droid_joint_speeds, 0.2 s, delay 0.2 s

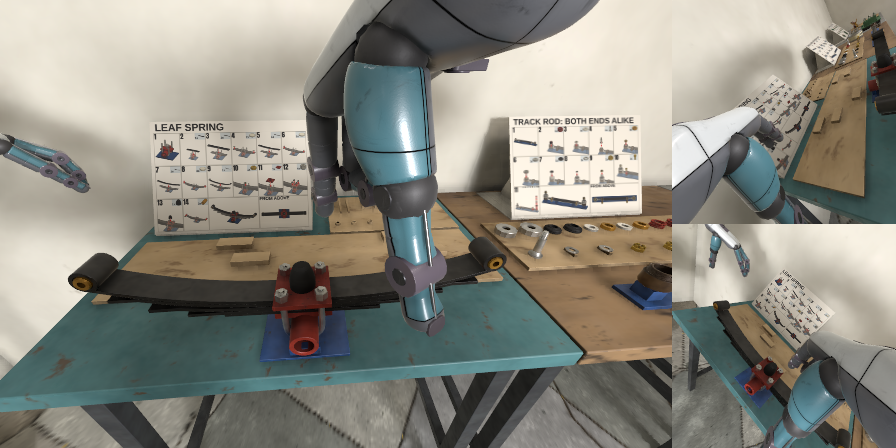R joints 153 44 -65 141 99 -94 80, 435 -35 277, 0 0 -100, 93 35 0, 85, tips 21 -14 152, 21 128 153, 9 54 93. L joints -23 97 74 94 128 -63 -43, 711 493 185, 17 -20 -97, -63 73 -26, 119, tips 21 13 152, 30 -130 153, 6 -131 155. Torso joints 266. Base. Head -4 31. Camera 272 -6 388, 85 -6 -52, -7 -100 0

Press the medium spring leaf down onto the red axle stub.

done
